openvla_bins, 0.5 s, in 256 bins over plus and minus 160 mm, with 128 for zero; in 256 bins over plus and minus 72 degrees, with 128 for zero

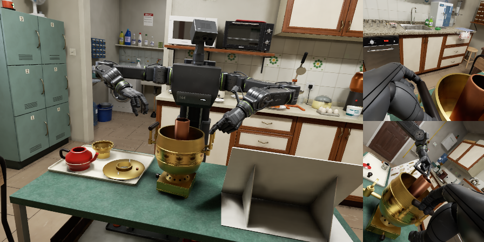R -172 -36 949, 23 97 8, 80 -15 -58, 36, tips 13 15 104, 20 64 105, 6 64 105, -8 34 55, -18 33 50. L 118 27 817, -74 55 39, 29 -26 92, 50, tips 11 4 105, 12 -80 106, 5 -38 52, -8 -35 47, -18 -34 43. Base. Camera 532, 8 -95 -29

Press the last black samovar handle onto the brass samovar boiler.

128 128 128 128 128 128 115 128 128 128 128 128 128 128 128 128 128 128 128 128 128 128 125 129 130 130 126 129 112 128 128 128 128 129 128 128 128 128 128 128 128 128 127 127 128 128 128
